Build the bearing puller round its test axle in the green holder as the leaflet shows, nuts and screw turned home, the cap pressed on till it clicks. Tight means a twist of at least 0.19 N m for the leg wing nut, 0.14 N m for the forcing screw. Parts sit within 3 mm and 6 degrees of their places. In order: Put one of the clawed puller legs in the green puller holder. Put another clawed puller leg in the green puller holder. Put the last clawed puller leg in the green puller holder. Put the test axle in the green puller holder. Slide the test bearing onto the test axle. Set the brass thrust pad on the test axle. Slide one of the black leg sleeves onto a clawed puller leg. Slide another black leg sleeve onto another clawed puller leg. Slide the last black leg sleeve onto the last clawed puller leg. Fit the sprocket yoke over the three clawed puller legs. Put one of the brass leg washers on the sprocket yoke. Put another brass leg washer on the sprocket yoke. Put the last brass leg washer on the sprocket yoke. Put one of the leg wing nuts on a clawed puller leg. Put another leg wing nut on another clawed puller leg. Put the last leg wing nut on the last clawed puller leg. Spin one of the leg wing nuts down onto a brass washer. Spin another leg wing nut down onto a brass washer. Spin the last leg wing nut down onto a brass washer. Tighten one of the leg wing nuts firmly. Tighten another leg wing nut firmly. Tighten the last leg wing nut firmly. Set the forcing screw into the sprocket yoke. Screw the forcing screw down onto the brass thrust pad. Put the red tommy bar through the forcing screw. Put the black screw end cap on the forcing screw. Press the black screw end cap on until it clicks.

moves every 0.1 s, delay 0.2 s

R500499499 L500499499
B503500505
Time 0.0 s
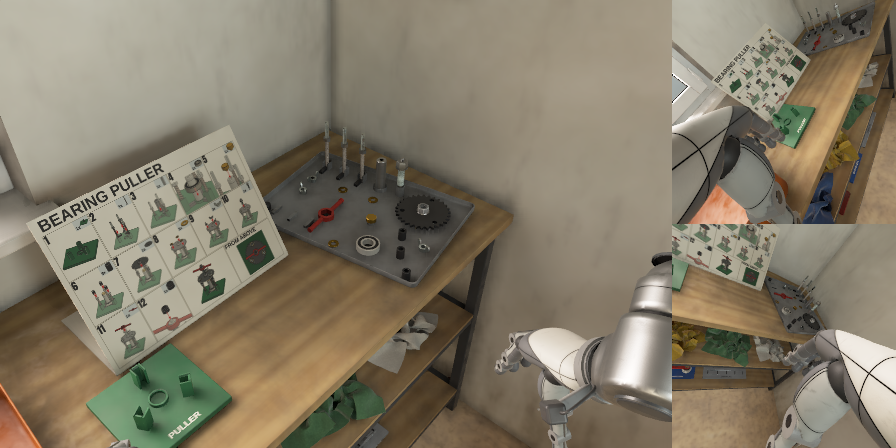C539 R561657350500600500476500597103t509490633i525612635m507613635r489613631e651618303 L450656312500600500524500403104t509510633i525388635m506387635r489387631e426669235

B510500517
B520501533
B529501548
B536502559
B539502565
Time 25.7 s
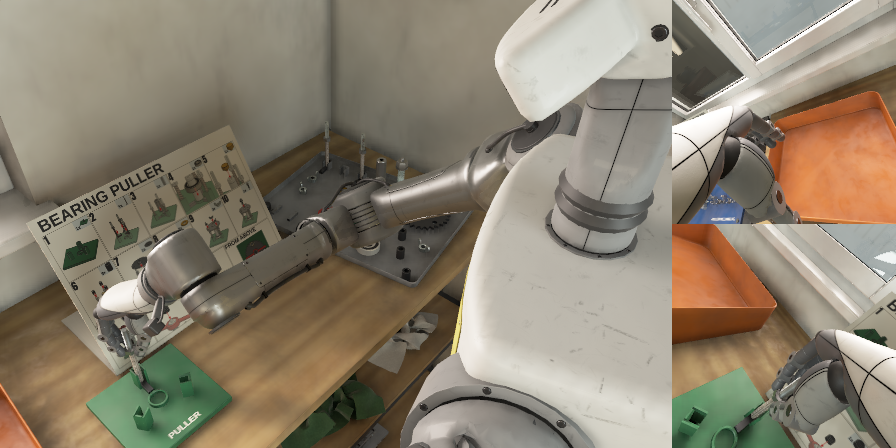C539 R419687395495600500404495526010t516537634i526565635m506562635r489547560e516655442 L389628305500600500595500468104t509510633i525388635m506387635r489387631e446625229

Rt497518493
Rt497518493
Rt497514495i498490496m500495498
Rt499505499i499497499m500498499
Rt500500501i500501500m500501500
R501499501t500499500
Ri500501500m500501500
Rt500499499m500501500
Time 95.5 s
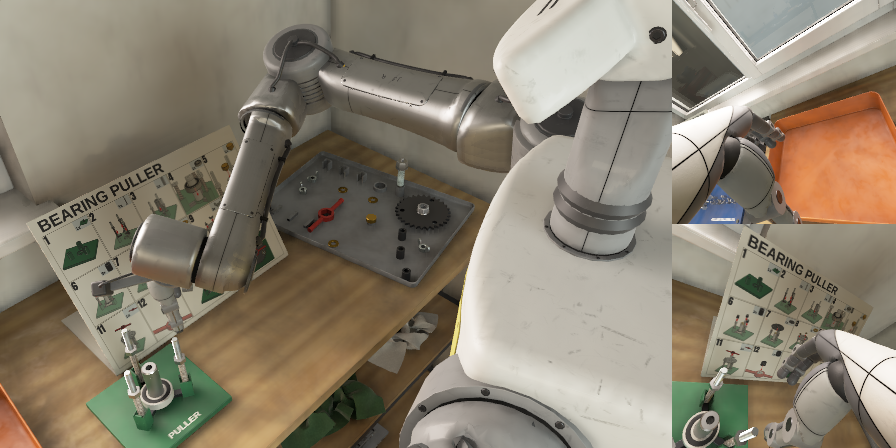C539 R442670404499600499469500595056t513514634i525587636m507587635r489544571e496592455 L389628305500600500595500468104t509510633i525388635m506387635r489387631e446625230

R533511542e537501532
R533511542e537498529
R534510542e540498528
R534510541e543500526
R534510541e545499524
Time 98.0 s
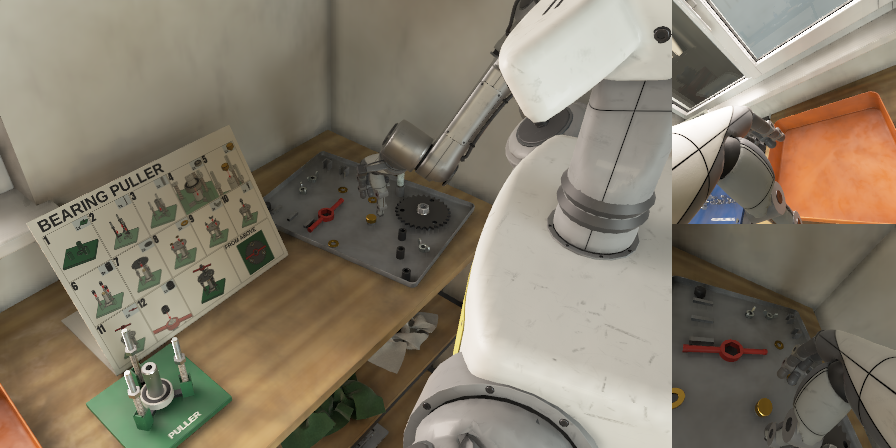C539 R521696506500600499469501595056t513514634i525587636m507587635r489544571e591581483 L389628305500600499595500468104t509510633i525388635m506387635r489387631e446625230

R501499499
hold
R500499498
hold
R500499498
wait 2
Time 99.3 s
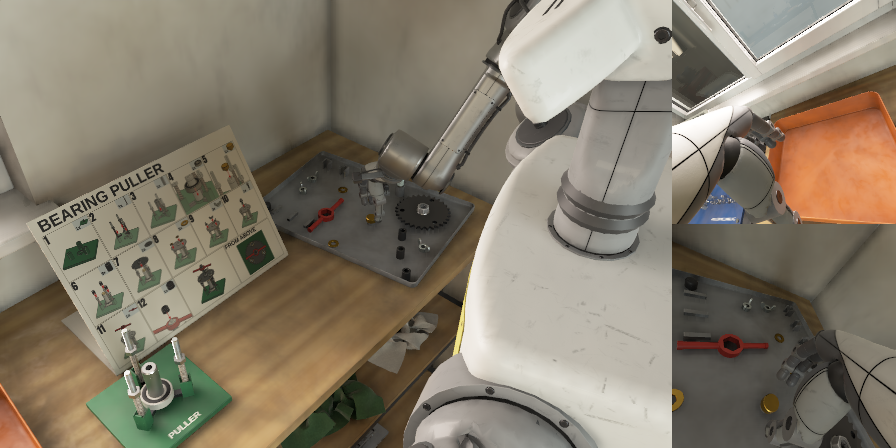C539 R521703506500600500476500597045t514520634i525582635m507581635r489544571e585587485 L389628305500600499595500468104t509510633i525388635m506387635r489387631e446625230

Ri500496500
R501500499t500499500i500501500m499500500
Rt500505500i500498500m500498500
R500499499t500501500i500499500m500499500
Rt500502500i500499500
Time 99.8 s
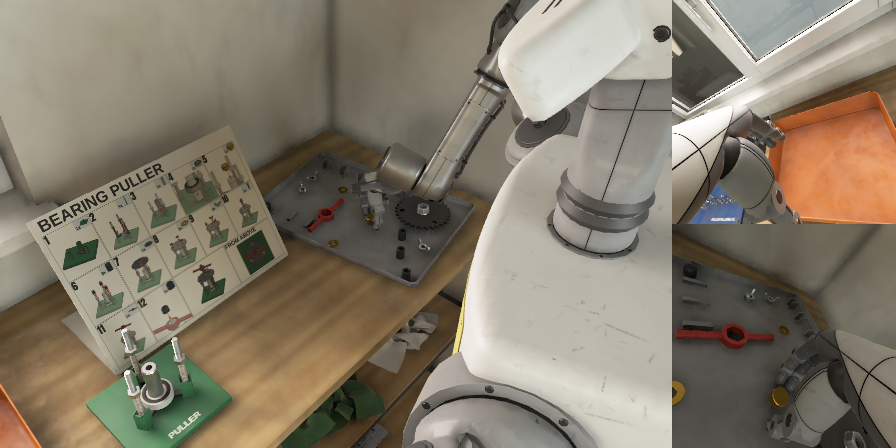C539 R521707506500600500477500597039t514522634i525578635m507578635r489544571e584589485 L389628305500600499595500468104t509510633i525388635m506387635r489387631e446625230

Rt500508498i500496499m500496499r500500498
Rt500503500i500498500m500497500r500500501
Rt500503501i500497501m500496501r500500501
Rt500501501i500498501m500497501
Rt500503500i500496500m500496500
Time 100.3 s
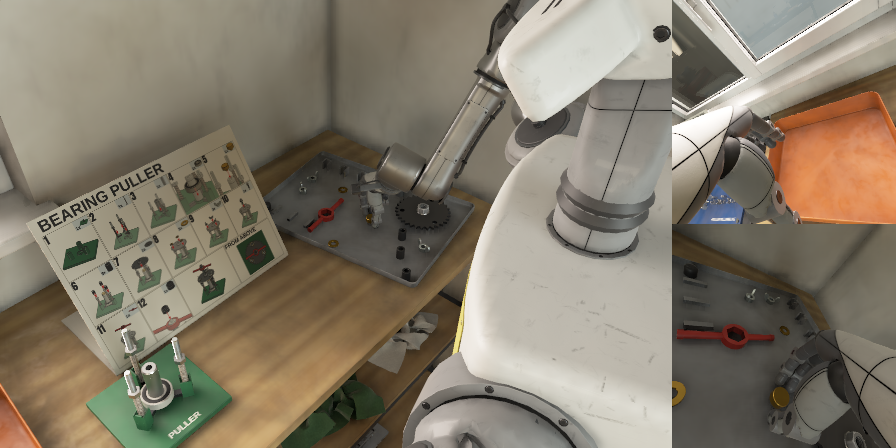C539 R521707506500600500477500597029t515529633i525574635m507574635r489543571e583589485 L389628305500600499595500468104t509510633i525388635m506387635r489387631e446625230

Rt501505500i500494500m500495500
Ri500495500m500495500
Rt501504500i500495500m500495500
Rt500499500i500499500m500497500
Rt500506498i500496499m500497499r500500499
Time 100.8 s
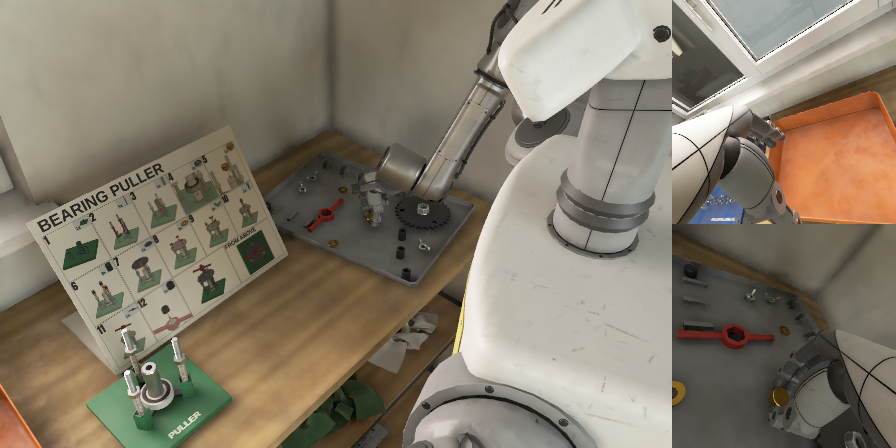C539 R521707506500600500477500597019t516532634i525568636m507567636r489544571e583589485 L389628305500600499595500468104t509510633i525388635m506387635r489387631e446625230

Rt501513496i499494498m500495497r500500497
Rt502518494i499491497m499493496
Rt501517495r500500497
Rt501516495m500493497r500500497
R501496499t501516495i498491497r500500497
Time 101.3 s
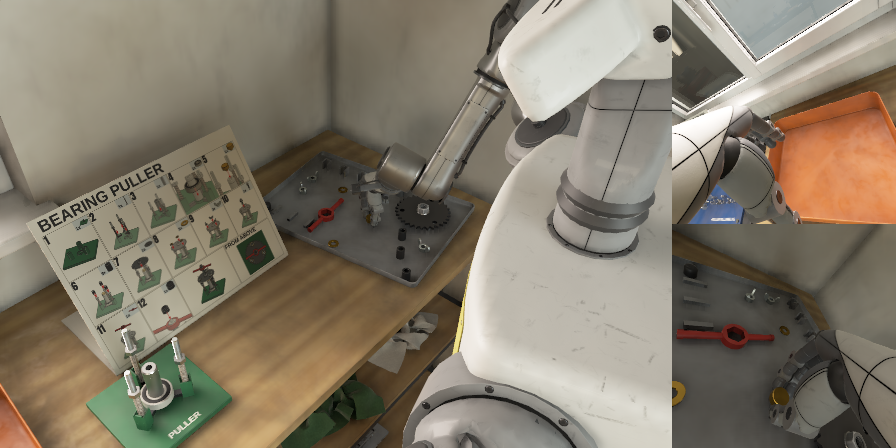C539 R521707506500600500477500597015t516535634i526567636m506566635r489544568e583589485 L389628305500600499595500468104t509510633i525388635m506387635r489387631e446625230

R501490499t501516495r500500497
R498482497t501516495r500501497
R495474492t501516495r500501497
R488473483t501516495r500501497
R479476471t501516495
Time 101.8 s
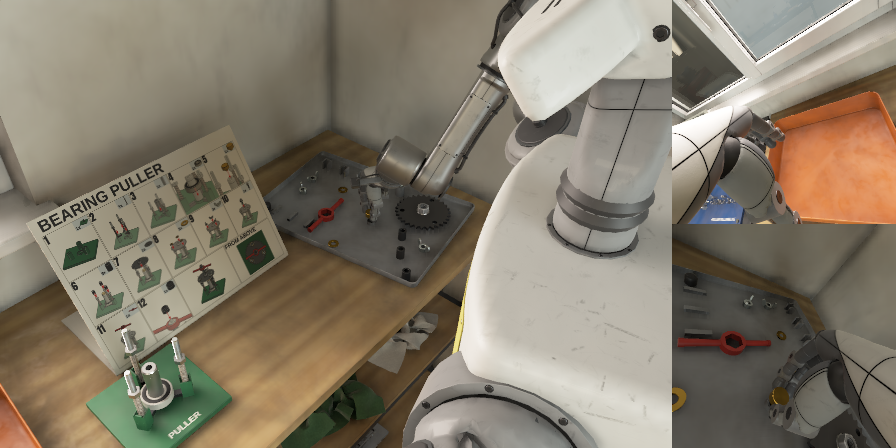C539 R520700505500600500477500597015t516534634i526567635m507566635r489544563e586585485 L389628305500600499595500468104t509510633i525388635m506387635r489387631e446625230

R472482463500501499500t501516495r500501498e478500504
R468487460t501516495
R467489459t501516495r500502499
R469490458t501516495
R469489458t501516495e461510502
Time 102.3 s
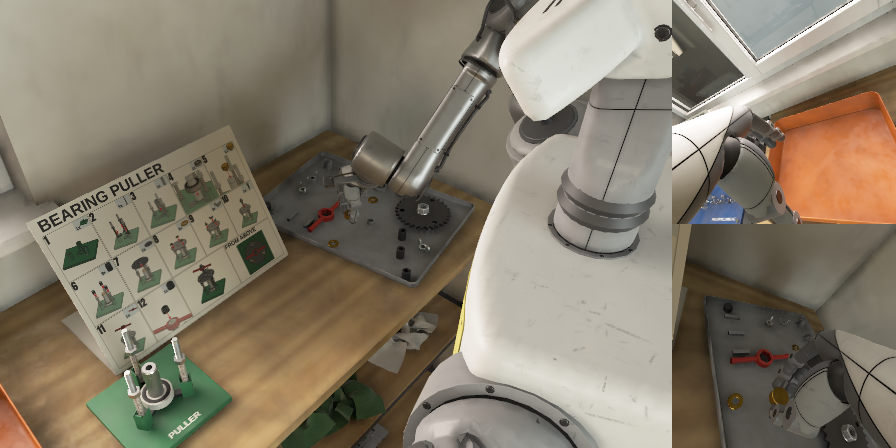C539 R505691486500600500478500598015t516535634i526567635m507565635r489546560e576585486 L389628305500600499595499468104t509510633i525388635m506387635r489387631e446625230

R469489459t501516495e457508500
R468489459t501516495e454507498
R468490459t501516495e453507496
R469490459500501500500t501516495e452509493
R470490459t501516495m499494498e451508489
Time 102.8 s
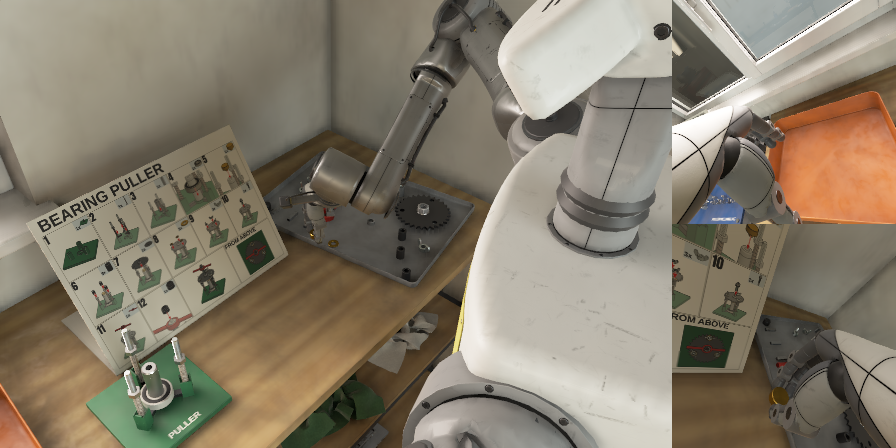C539 R488686463500600500478500598015t516534634i526567635m507565634r489547560e553590486 L389628305500600499595500468104t509510633i525388635m506387635r489387631e446625230

R469489459t501516495e450505487
R469490459t501516495i498490497e450505483
R469489460t501516495e453506481
R469489460t501516495e454503478
R470490460t501516495e454502475
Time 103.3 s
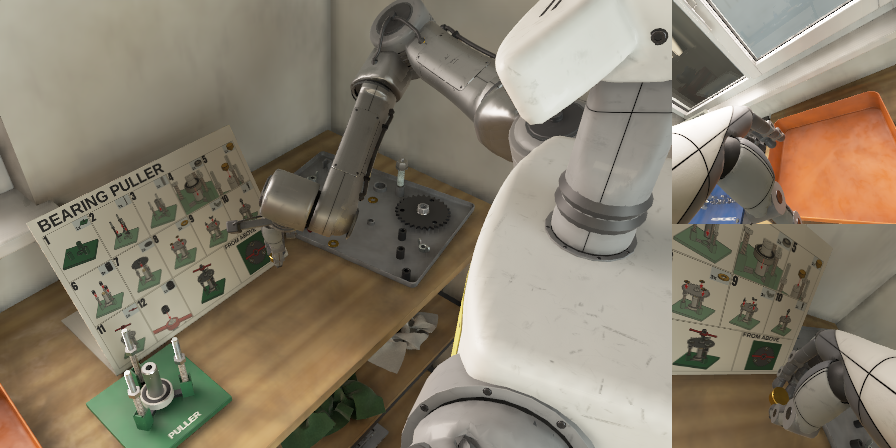C539 R470680441500600500479500598015t516535634i525567636m506565635r489547560e527593478 L389628305500600499595500468104t509510633i525388635m506387635r489387631e446625230

R469489459t501516495e457502473
R469489459t501516495e458503470
R470489460t500516495e460501468
R470490460499501500500t500516495e463501467
R469488460t500516495e466500465
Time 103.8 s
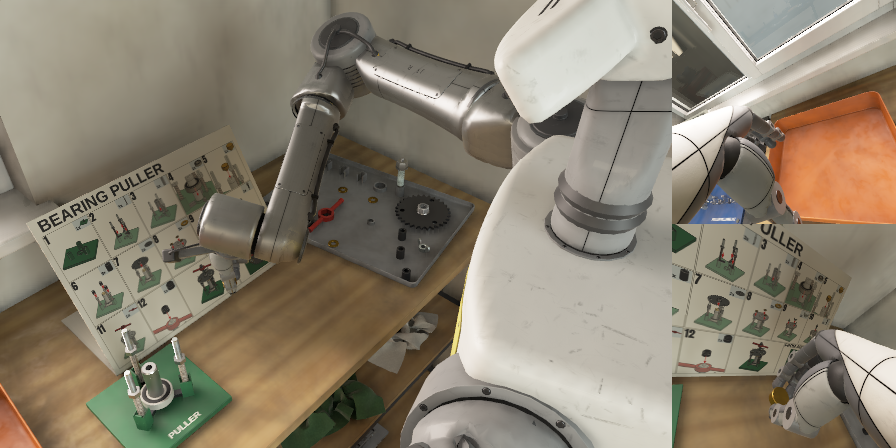C539 R453675418501600501479500598015t516535634i525567636m506565635r489547560e503594462 L389628305500600499595500468104t509510633i525388635m506387635r489387631e446625229

R470489460t500516495e469501465
R470489461500500501500t500516495e469500461
R471494461t500516495e471493459
R471497462t500516495e471489456
R477507470t500516495e480502464
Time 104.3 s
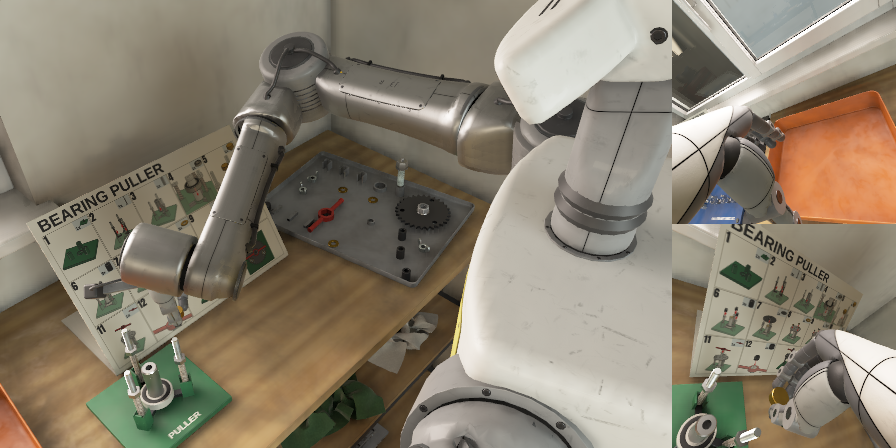C539 R435670396501600500481500598015t516535634i525567636m506565635r489547560e486592441 L389628305500600499595500468104t509510633i525388635m506387635r489387631e446625229

R487518482t500516495m500495498e488513476
R496523493t500516495
R500520500t500516495
R502512501t500516495
R502504501t499516495
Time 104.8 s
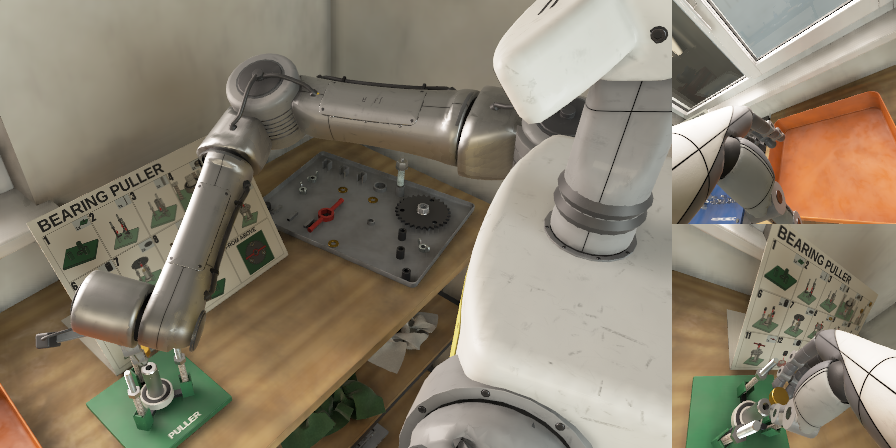C539 R428679386501600500481500598015t516535634i525567636m506565635r489547560e480597429 L389628305500600500595500468104t509510633i525388635m506387635r489387631e446625230

Rt499516495
Rt499516495
Rt499516495
Rt499516495
Rt499515495
R502500502t499515495
Rt499516495
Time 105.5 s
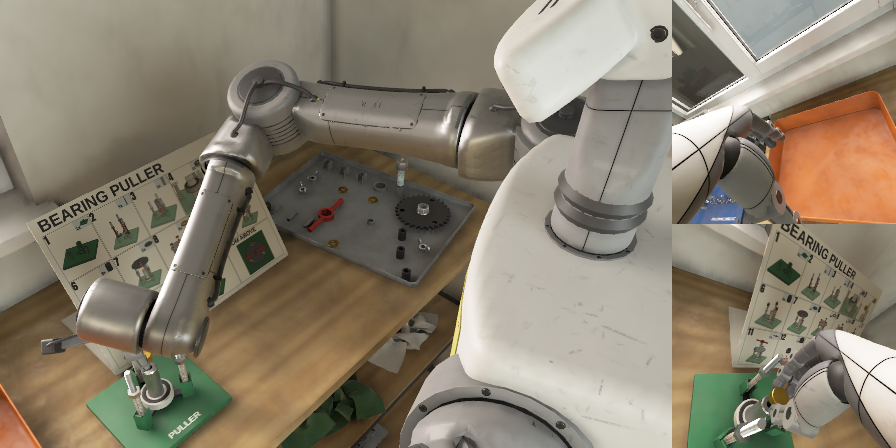C539 R428680387500600500480500598015t516535634i525567636m506565635r489547560e480598430 L389628305500600500595500468104t509510633i525388635m506387635r489387631e446625229

Rt499515495
Rt499515495
Rt499515495i498489496
Rt499515495
R502500500t499515495
R502502500t499516496m501496499
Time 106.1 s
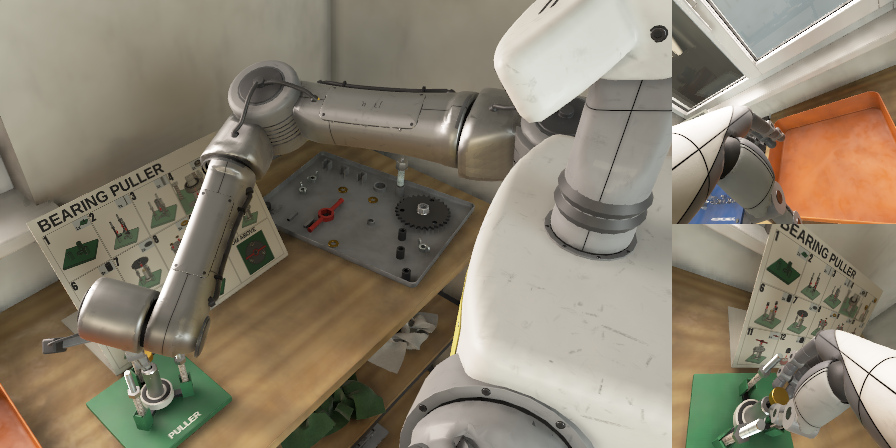C539 R428680387500600500480500598015t516534634i525567635m506565635r489547560e480598430 L389628305500600500595500468104t509510633i525388635m506387635r489387631e446625229

R502503500t498516496
R501503500t498516496
R501502500t498516495
R502502500t498516495
R502503501t498516495
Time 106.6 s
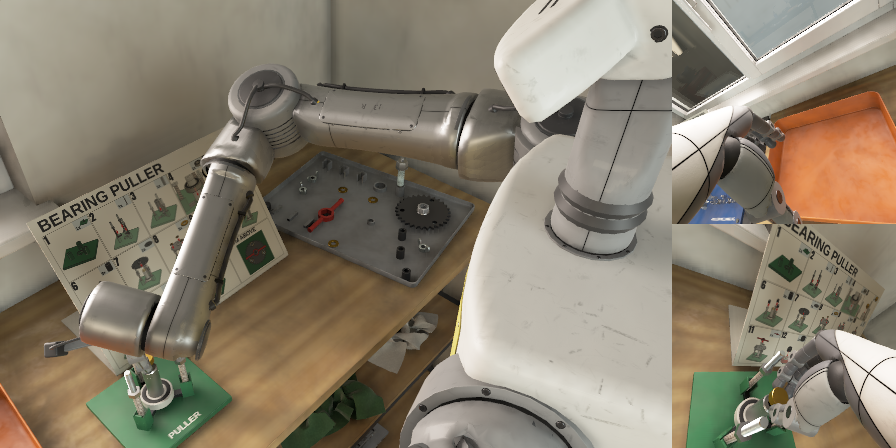C539 R428682387501600500480500598015t516534634i525567635m507565635r489547560e480599429 L389628305500600500595500468104t509510633i525388635m506387635r489387631e446625229

R501504501t498516495
R501504500t498516495
R501504500t498516495
R502503500t498516495
R502503501t498516495
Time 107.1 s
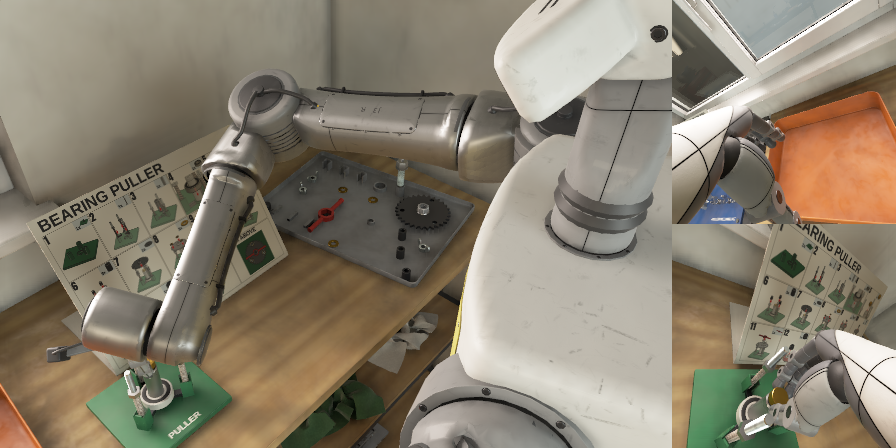C539 R428685387501600500480500598015t516534634i525567635m507565635r489547560e480601429 L389628305500600500595500468104t509510633i525388635m506387635r489387631e446625229

Rt498516495
Rt498516495i499490497
R501500500t498516494
Rt498516494
Rt498516495
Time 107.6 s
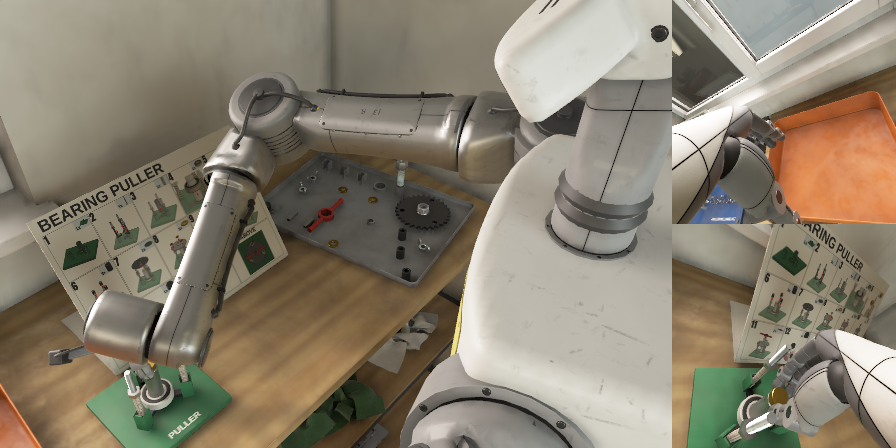C539 R428686387500600500480500598015t516534634i526567635m507565635r489547560e480602429 L389628305500600500595500468104t509510633i525388635m506387635r489387631e446625229

Rt499510497i499494498m500497499
Rt500502500i500499500m500499500
R502499501t500499500i500501500m500501500
hold
R501494500i500501500m500501500
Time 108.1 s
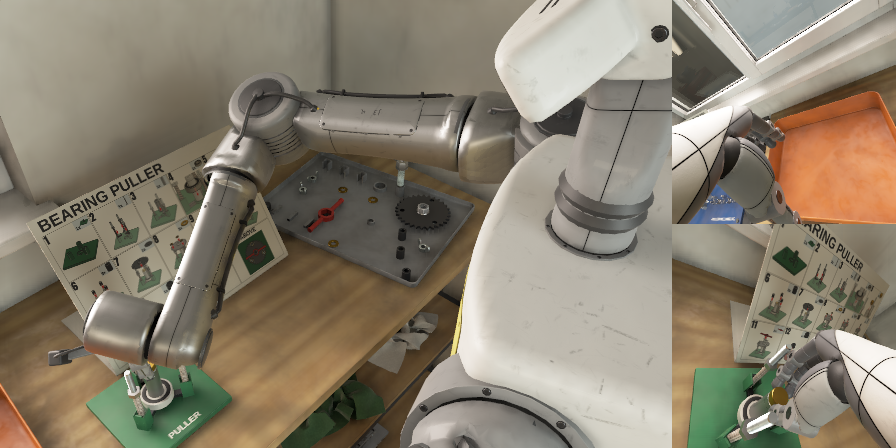C539 R428686387500600500480500598017t516533634i527568636m507566635r489547560e480602429 L389628305500600500595500468104t509510633i525388635m506387635r489387631e446625230

R501483500t500499500i500501500m500502500
R502472502t499496500i500504500m500505500e500481504
R505462506500498500500t499492500i499508500m500509500r500498504e503472510
R510463516500496500500m500508500r500499505
R518479532500494500500r500499506
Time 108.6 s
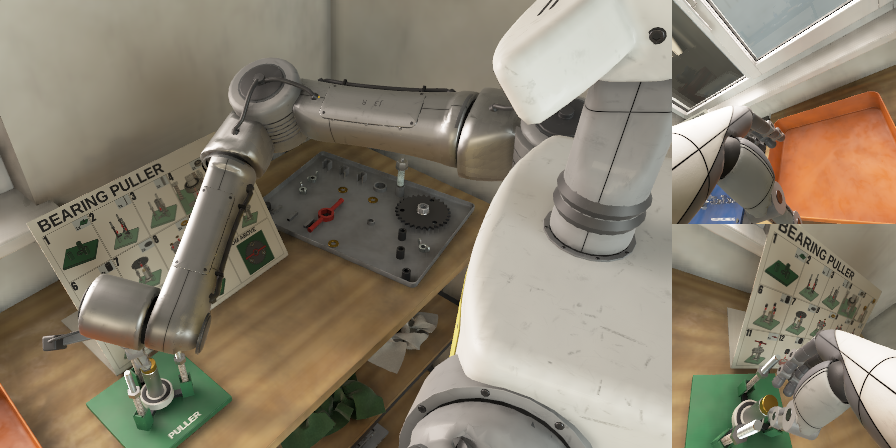C539 R429675388500600500479500598027t515528634i526573636m507572635r489546561e481594432 L389628305500600500595499468104t509510633i525388635m506387635r489387631e446625230

R525496544500492500500t500499500i500501500r500499506
R527506548500491499500e531494545
R527509548500491499500r500498504e533495541
R527509546500491500500e536498539
R528510546500491500500e539500537
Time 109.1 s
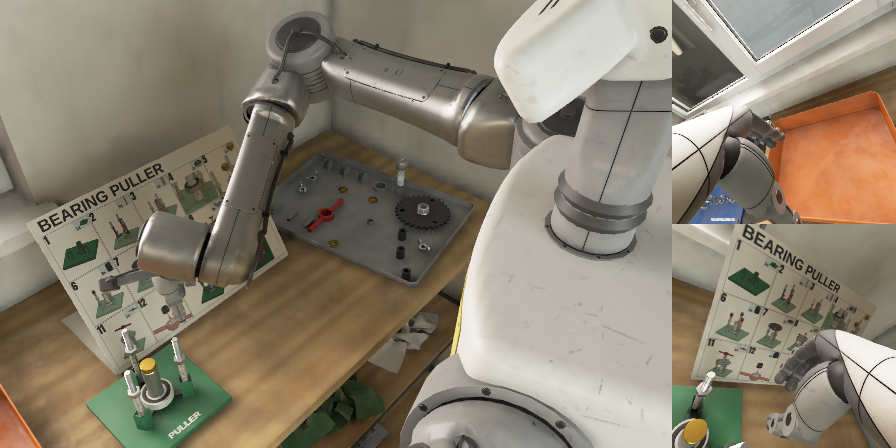C539 R441672410500600500465500594036t514525634i526577636m507576635r489544570e496588454 L389628305500600500595500468104t509510633i525388635m506387635r489387631e446625230

R529510545500492500500e542500536
R533510544500492500500e546502534
R535510541500491500500e548500531
R538510538500491500500e550498528
R541511535500491500500e552500524
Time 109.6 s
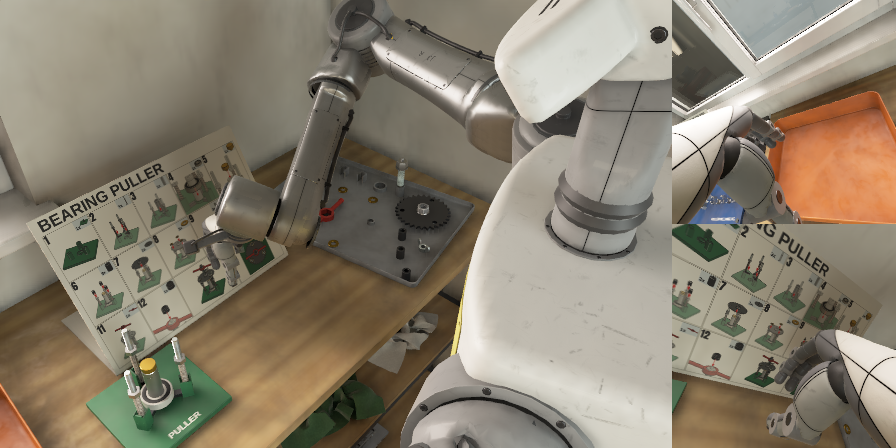C539 R457678434500600500449500586036t514525634i526577636m507576635r489543571e520587474 L389628305500600500595500468104t509510633i525388635m506387635r489387631e446625229

R542510533500491500500e554499521
R544510532500492500500e557499518
R545510530499492500500e559497514
R546511528499491500500e558496509
R547511526500491501500e556493505
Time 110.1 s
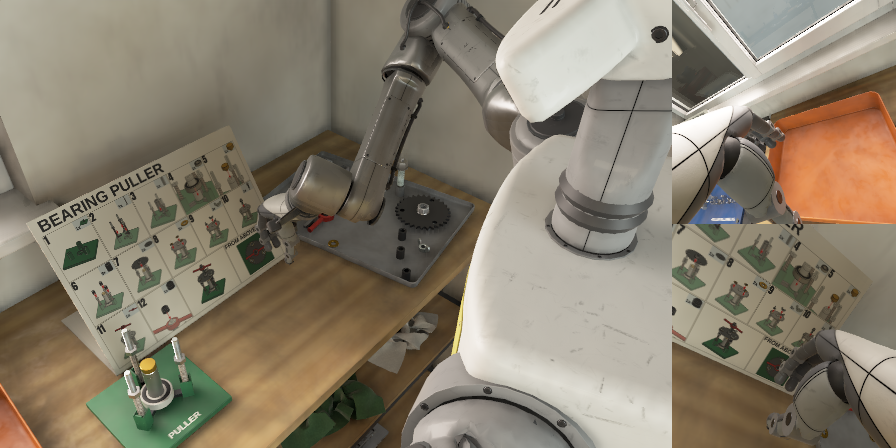C539 R480684452500600500435500576036t514525634i526577636m507576635r489543571e551586485 L389628305500600500595500468104t509510633i525388635m506387635r489387631e446625229

R548511524500491501500e556493501
R548510523500491500500
R549510523499492500500
R549510522499492500500
R549510520500491500500
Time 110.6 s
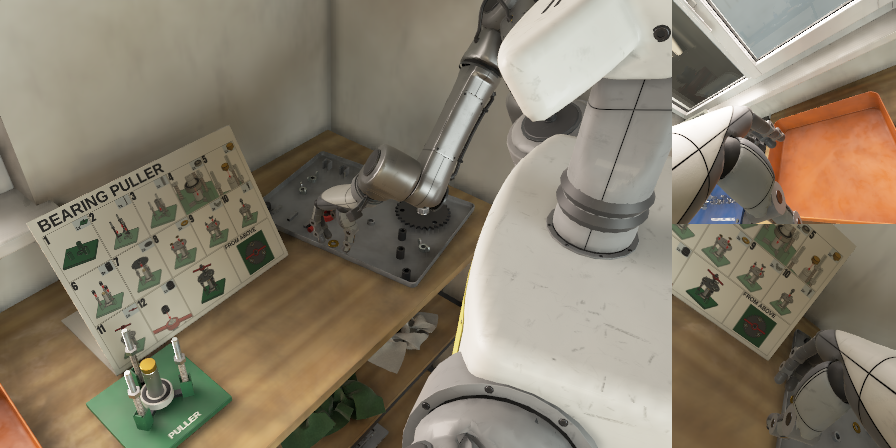C539 R506690466500600500423500564036t514525634i526577636m507576635r489543571e583582485 L389628305500600500595500468104t509510633i525388635m506387635r489387631e446625229

R548509519500491500500
R545508517499492500500
R539507514499494500500
R531506511499495500500
R521504507499497500500
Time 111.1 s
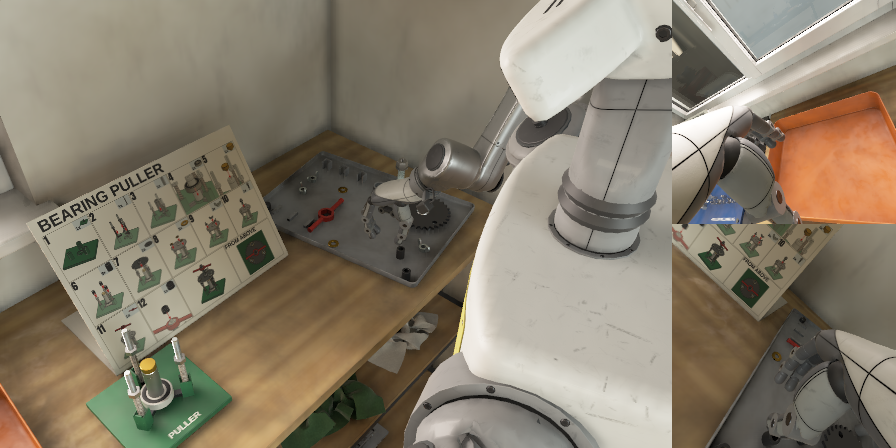C539 R531695476500600501414500551036t514525634i526577636m507576635r489543571e603575479 L389628305500600500595500468104t509510633i525388635m506387635r489387631e446625230

R510502503
hold
R500499500500500500500
hold
R500499499
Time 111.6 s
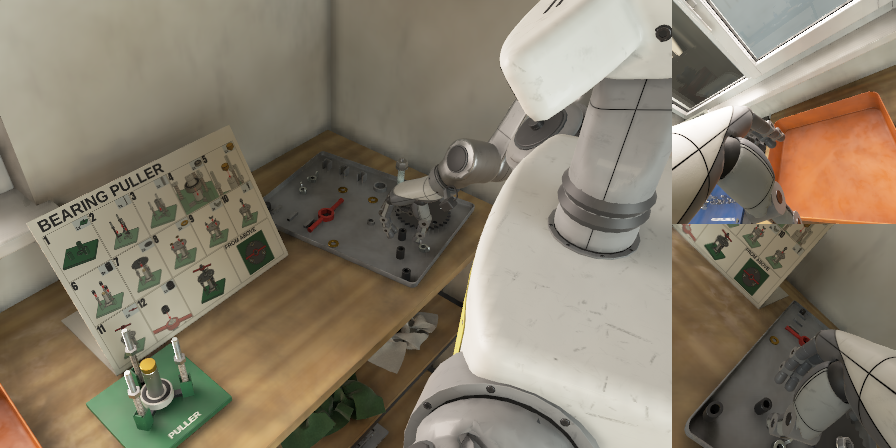C539 R536696478500600500413500549036t514525634i526577636m507576635r489543571e605573477 L389628305500600499595500468104t509510633i525388635m506387635r489387631e446625230

R500502499t500503500i500497500m500497500
R499509499t500504499m500498499
R498516499t500501500i500498500m500499500
R499520500t500501500i500498500m500499500
R500519500t500506499i499496499m500497499r500500499
R500514499t500501500i499500500m500499500r500500501
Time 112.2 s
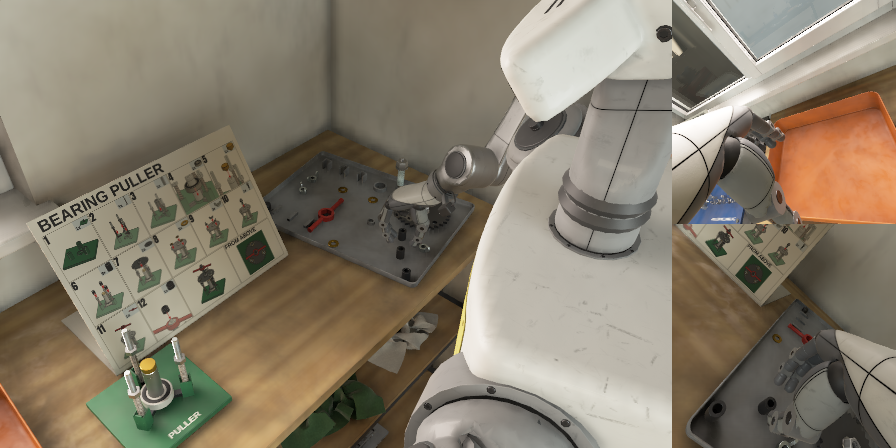C539 R535701478500600500413500549031t515527634i526574636m507575635r489543571e601578480 L389628305500600499595500468104t509510633i525388635m506387635r489387631e446625230

R500509499i500501500
R501504499r500500501
hold
hold
hold
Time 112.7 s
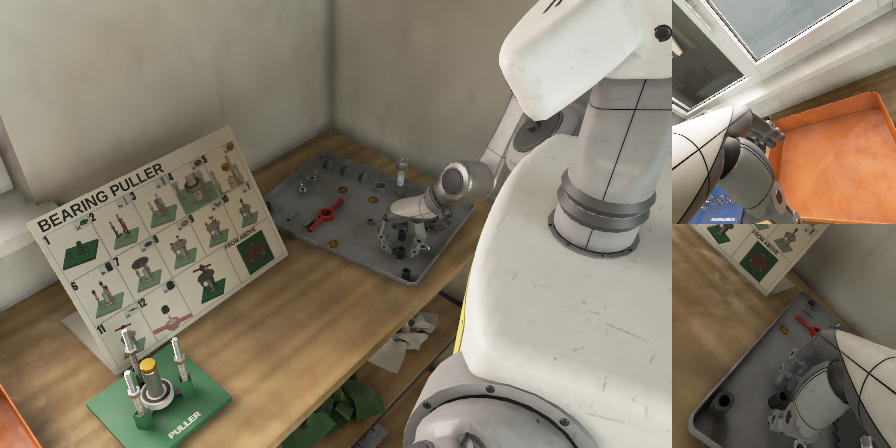C539 R535707478500600500413500549029t515528634i526573635m507573635r489543572e598582481 L389628305500600499595500468104t509510633i525388635m506387635r489387631e446625230

hold
R500499498
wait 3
Rt500502500i500497500m500498500
Rt501504500i500495500m500495500
Ri500495500
Rt501504500i500495500m500495500
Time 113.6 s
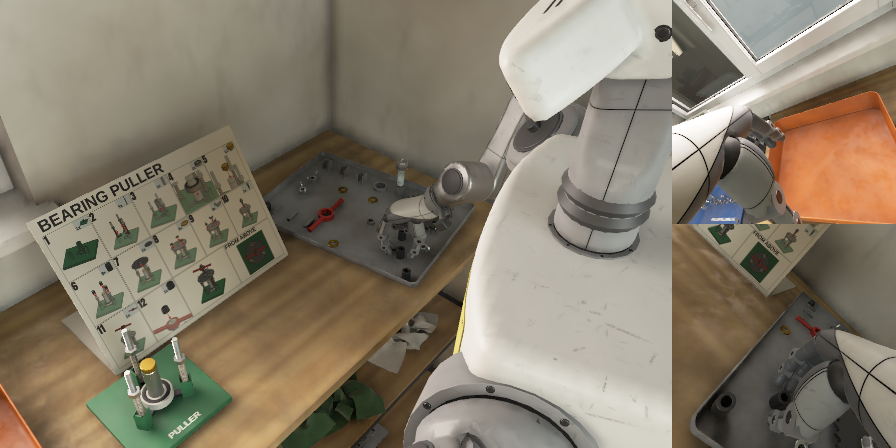C539 R535707478500600500413500549027t515529634i526572636m507572635r489543572e598582481 L389628305500600499595500468104t509510633i525388635m506387635r489387631e446625230

Ri500495500m500495500
Rt500503500i500495500m500495500
Rt500503500i500494500m500495500
Rt501503500i500494500m500495500
Rt500499500i500494500m499500500
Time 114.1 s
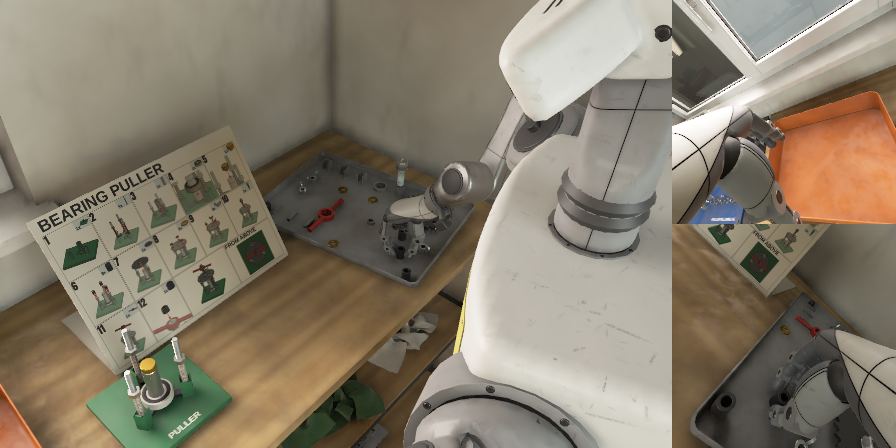C539 R535707478500600500413500549014t516534634i526564636m507564635r489543572e598582481 L389628305500600499595500468104t509510633i525388635m506387635r489387631e446625230

Rt500502499i499498499m499499499
Rt501509498i499498498m499496498r500501498
Rt501513497i499497498m500495498r500500497
Rt501511497r500500497
R500496499t501509498i499495499m500495498r500500497
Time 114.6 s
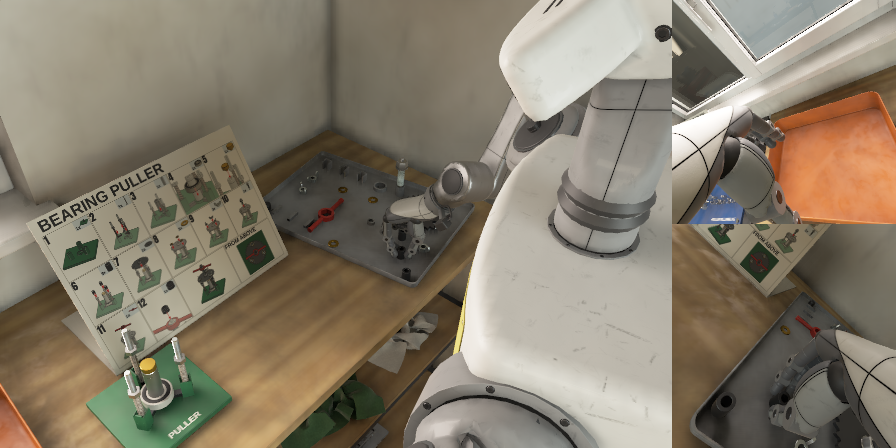C539 R535707478500600500413500549010t516535634i526560635m506562635r489544571e598582481 L389628305500600499595500468104t509510633i525388635m506387635r489387631e446625230

R500490499t500509498m500494498r500500497
R497483498t500509497i499495498r500500497
R490476494t501510497r500500497
R478474490t501510497r500501497
R464477484500499500500t501511497m500494497r500501497
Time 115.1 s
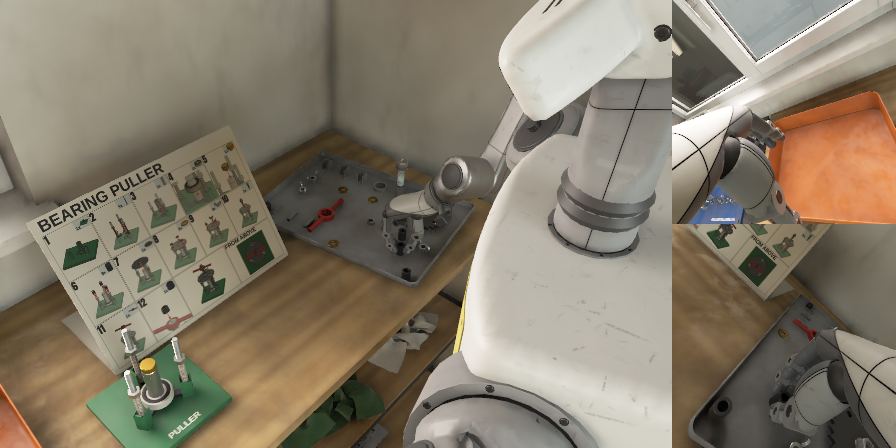C539 R534702477500600500413500549009t516536634i526560635m507562636r489544566e601578480 L389628305500600499595500468104t509510633i525388635m506387635r489387631e446625230

R455482480t501511497r500501497
R452486479t501513496i498494498m499493496
R452488479t501513496r500501498e463511511
R452488478t501513496e457507511
R451487478501499501500t501513496m500493497r500502499
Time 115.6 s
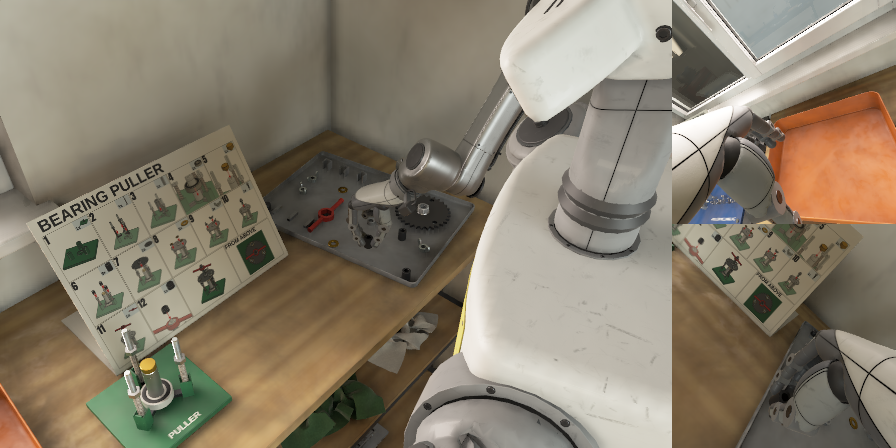C539 R512692468500600499412501548009t516536634i526560635m506562635r489545561e589581484 L389628305500600499595500468104t509510633i525388635m506387635r489387631e446625230

R452487477t501513496
R453487475t501513496
R454487473t501513496e448503501
R455487471t500513496
R457487469500499500500t500513496
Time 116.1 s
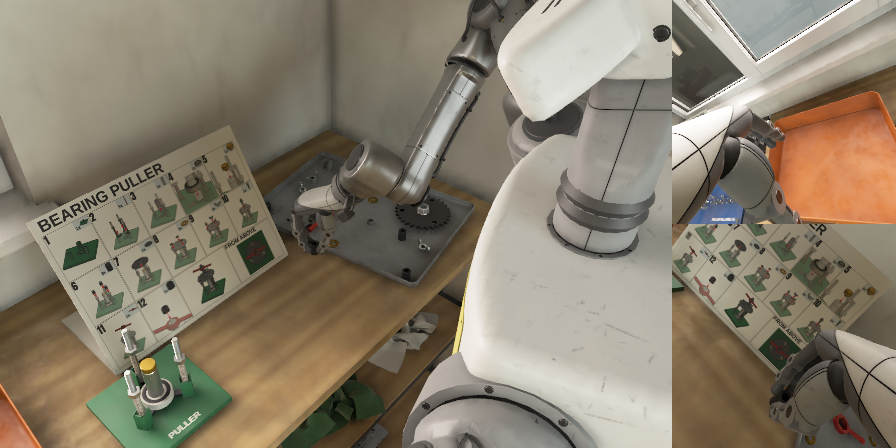C539 R485686455500600500412500547008t516536634i525560635m506562635r489547560e563584486 L389628305500600499595500468104t509510633i525388635m506387635r489387631e446625230

R459487466t500513496e449501492
R461487464t500513496e447499488
R464487462t500513496e447498484
R466487460501499501500t500513496e449499481
R468488458t500513496e451499479
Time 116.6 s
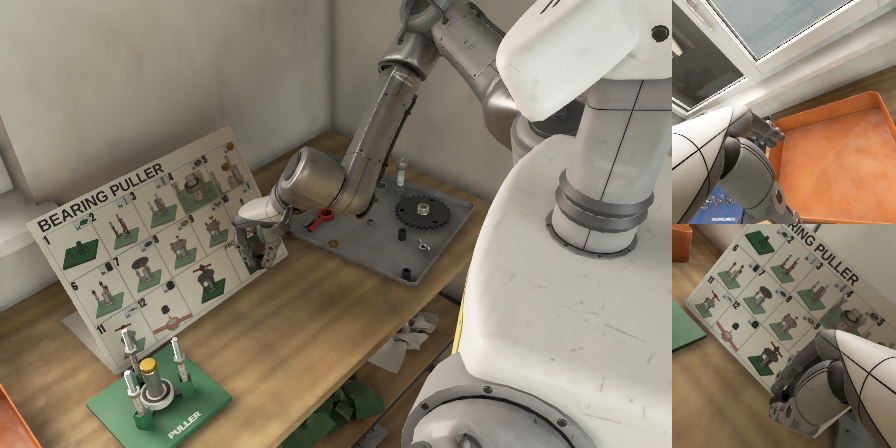C539 R462679437500600499411501547008t516536634i525560635m506562635r489547560e535584481 L389628305500600499595500468104t509510633i525388635m506387635r489387631e446625229

R470487456t500513496i499495498e452500475
R472487455t500513496e454498473
R475487453500499500500t500513496e456497470
R477488453t500513496e459496469
R477488453t500513496e461498466
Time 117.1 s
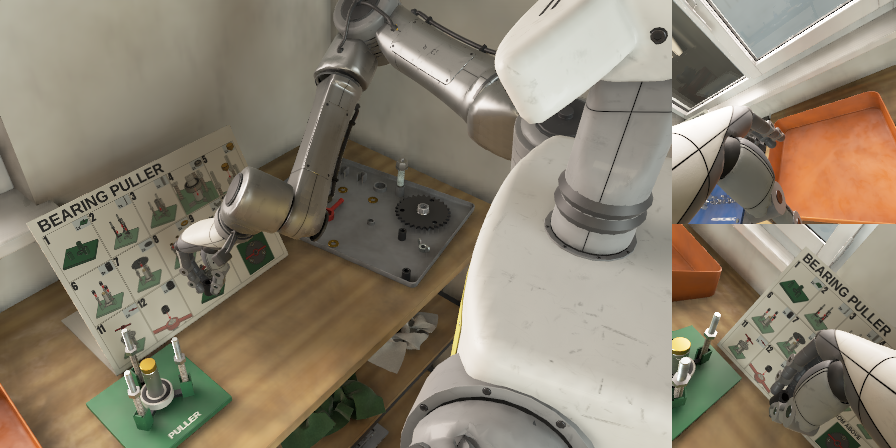C539 R444673413500600500411500546008t516536634i525560635m506562635r489547560e510583467 L389628305500600499595500468104t509510633i525388635m506387635r489387631e446625229

R477487453t500513496e463497464
R478488454t500513496e466497463
R479490456500499501500t499513496e470498463
R482494462t499513496
R486496471t499513496
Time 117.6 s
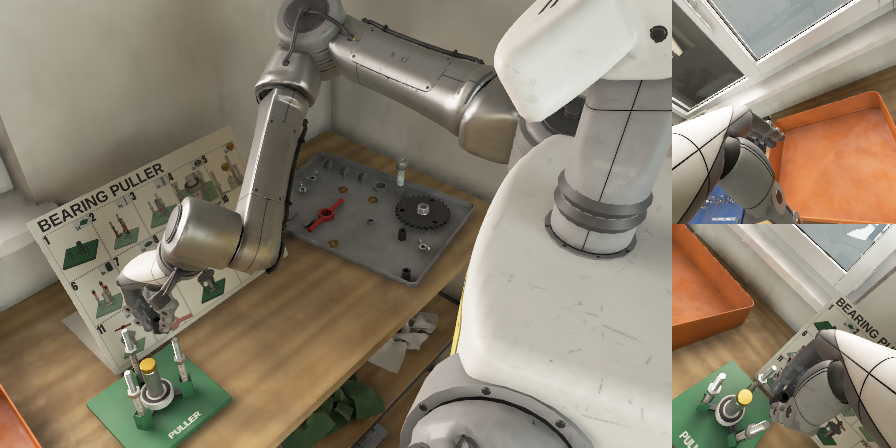C539 R431667387500600500411500545008t516536634i525560635m506562635r489547560e490581447 L389628305500600499595500468104t509510633i525388635m506387635r489387631e446625229

R491501481t499513496
R496504489t499513496
R499503496t499513496
Rt499513496
Rt499513496
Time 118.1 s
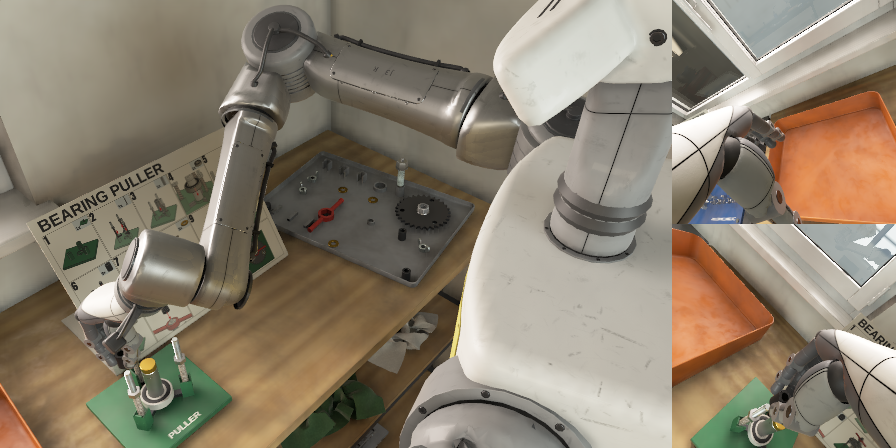C539 R425667375500600500411500545008t516536634i525560635m506562635r489547560e484583438 L389628305500600500595500468104t509510633i525388635m506387635r489387631e446625230

Rt499513496
Rt499513496
Rt499513496
R502499502t499513496
R503499502t499513496
Rt499513496
Rt499513496
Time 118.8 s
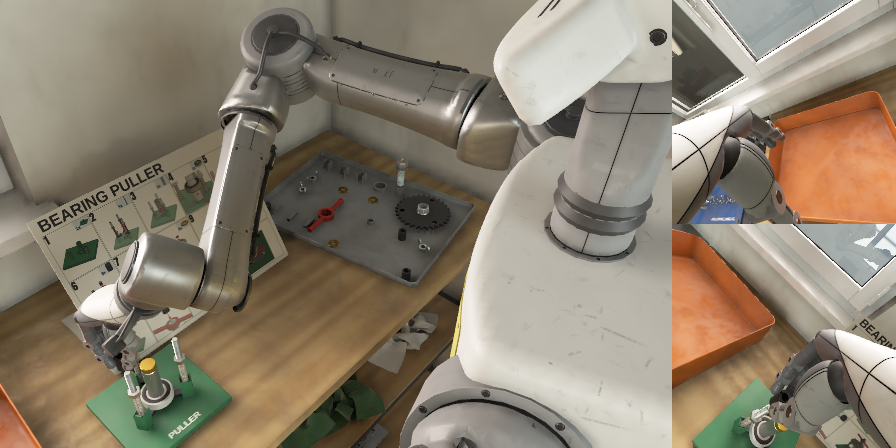C539 R425667375500600500411500545008t516536634i525560635m506562635r489547560e485583439 L389628305500600500595500468104t509510633i525388635m506387635r489387631e446625230

Rt499513496
Rt498513496
R501501500t498513496
R501502500t498513496
R502503500t498513496i499496499
R502503500t498513496
R502503500t498513496
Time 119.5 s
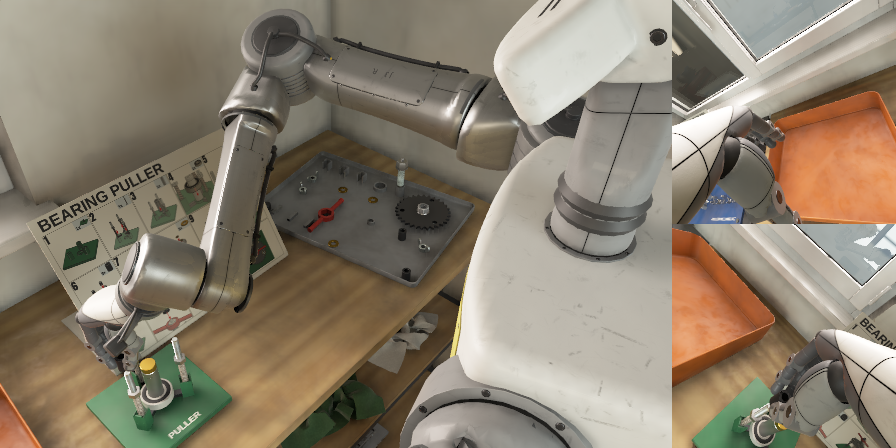C539 R425668375500600500411500545008t516536634i525560635m506562635r489547560e485584439 L389628305500600500595500468104t509510633i525388635m506387635r489387631e446625230

R502503500t498513496i499495498
R502504500t498513496e499502499
R501504500t498513496e499503499
R501504500t498513496e499502500
R501504501t498513496
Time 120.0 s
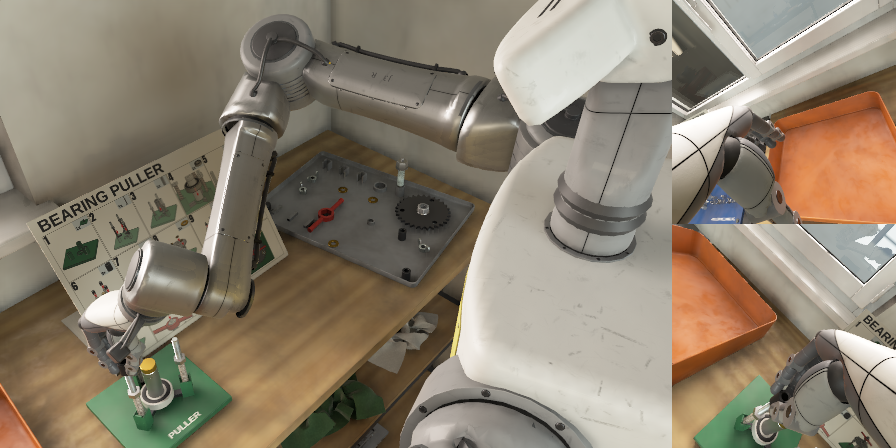C539 R426671375500600500411500545008t516536634i526560635m506562635r489547560e484586438 L389628305500600500595500468104t509510633i525388635m506387635r489387631e446625230

R502505501t498513496
R502506500t498513496
R501504500t498513496
R501504500t498513496
R502504500t498513496
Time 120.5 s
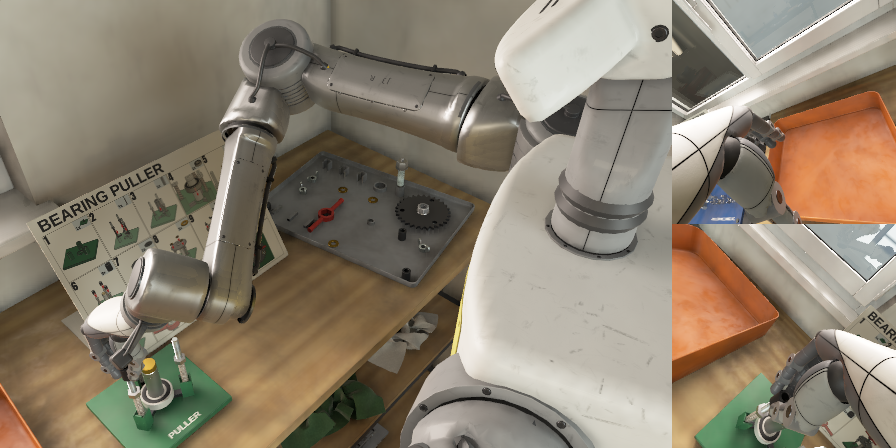C539 R425674375500600500411500545008t516536634i526560635m506562635r489547560e484587438 L389628305500600500595500468104t509510633i525388635m506387635r489387631e446625229

R502505500t498513496
R501505501t497513496
R501504501t497513496
R502504500t497513496
R502504500t497513496i499496499
